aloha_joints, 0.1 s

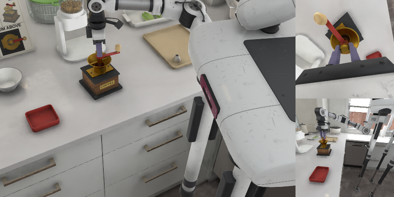R joints -7 107 -88 79 106 -96 -2, 622 434 189, 0 -1 -100, -100 0 0, 27. Torso joints 681. Camera -622 502 1116, 71 -16 -69, -18 -98 5
[-0.131, 1.869, -1.528, 1.386, 1.856, -1.673, -0.035, 0.24, 0.681]

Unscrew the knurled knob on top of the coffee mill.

[-0.131, 1.857, -1.514, 1.387, 1.842, -1.684, -0.162, 0.18, 0.681]
